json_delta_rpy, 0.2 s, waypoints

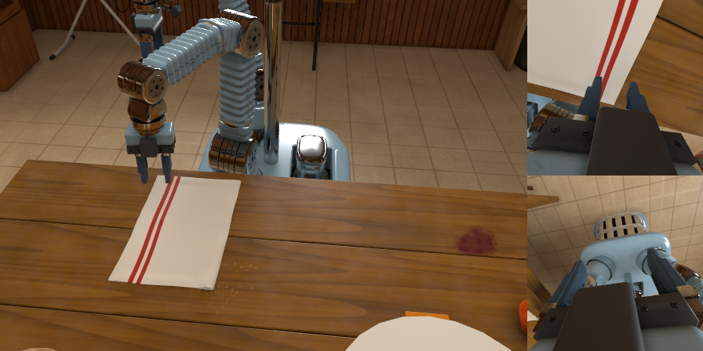R 312 17 887, 0 0 -100, 0 -100 0, 94. L 185 482 819, 0 5 -100, 99 16 1, 40. Camera -132 1281 1490, 8 -77 -63, -99 -10 1

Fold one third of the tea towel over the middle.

{"right": {"position": {"x": 0.1, "y": 0.1, "z": -0.1}, "rotation": {"roll": 0.1, "pitch": -0.1, "yaw": 0.0}}, "left": {"position": {"x": 18.2, "y": -20.1, "z": 7.4}, "rotation": {"roll": -3.1, "pitch": 0.0, "yaw": -9.5}}}
